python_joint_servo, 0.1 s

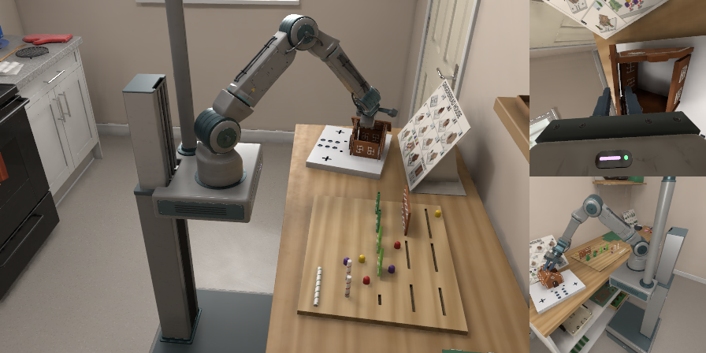R joints -40 44 -13 98 90 38 -30, 561 421 149, 17 69 -71, -16 -69 -71, 24. Torso joints 604. Base. Camera 359 -1272 984, -10 83 -55, 99 11 -1
arm.servo_j([-0.692, 0.765, -0.233, 1.716, 1.566, 0.668, -0.518])
arm.gripper.move(0.024)
torso.move(0.604)
base.move(0.000, 0.000, 0.000)

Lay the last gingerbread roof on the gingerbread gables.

arm.servo_j([-0.684, 0.726, -0.243, 1.745, 1.540, 0.681, -0.507])
